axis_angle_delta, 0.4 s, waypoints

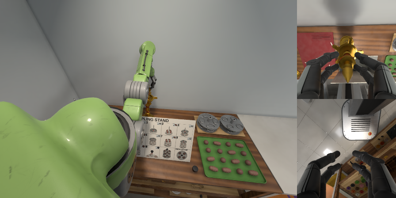R 192 -176 808, 0 0 -100, 0 100 0, 29, tips 18 -23 147, 18 23 146, -18 23 146, -18 -23 147. L 518 591 1166, 0 0 -100, 66 -75 0, 38, tips 18 27 146, 18 -26 146, -18 -27 146, -18 27 147. Base. Head 50 42. Camera 85 66 1653, 48 57 -67, 77 -64 0

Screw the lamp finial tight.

right position: 0.1 0.0 0.0; rotation: 0.72 -0.69 -0.02 0.1; thumb: 0.0 0.0 0.0; index: 0.0 0.0 0.0; middle: 0.0 0.0 0.0; ring: 0.0 0.0 0.0
left position: 0.1 0.0 0.0; rotation: 0.00 0.70 -0.72 0.1; gripper: 2.5; thumb: 0.0 -0.7 0.0; index: 0.0 0.7 0.0; middle: 0.0 0.7 0.0; ring: 0.0 -0.9 0.0
base: 0.0 0.0 0.0
